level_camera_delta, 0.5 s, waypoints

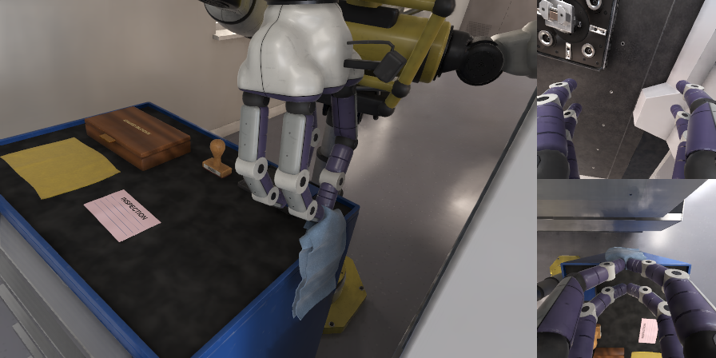R 72 278 395, 13 99 -11, -61 0 -79, 0, tips 29 -14 232, 29 12 231, -29 9 231, -29 -10 231. L 902 283 401, 0 100 0, -91 0 41, 202, tips 29 117 235, 29 -117 234, -29 -117 234, -29 117 234. Camera 417, 6 54 84, 99 -10 0

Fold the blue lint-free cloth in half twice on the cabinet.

R500500500500500500499t500520491i500472486m500473487r500527486 L500500500
